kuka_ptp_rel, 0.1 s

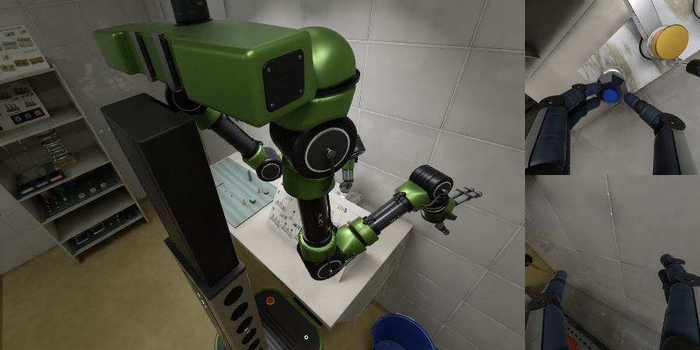R joints 24 -1 120 -6 -99 -5, 539 -437 294, 78 -37 -50, 51 -9 86, 126, tips 0 -75 146, 12 74 147, -12 74 147. L joints -30 26 69 -35 -84 -106, 599 -10 157, -4 -4 -100, 73 69 -5, 32, tips 0 25 145, 12 -25 146, -12 -24 146. Torso joints 770. Base. Camera -224 -471 939, 48 63 -61, 73 -67 -12

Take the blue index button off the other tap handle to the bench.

L: GRIP(31.6)
L: SET_thumb({thumb_x 0.0, thumb_y -2.1, thumb_z 0.3})
L: SET_index({index_x 0.0, index_y 2.7, index_z -0.3})
L: SET_middle({middle_x 0.0, middle_y 2.6, middle_z -0.1})
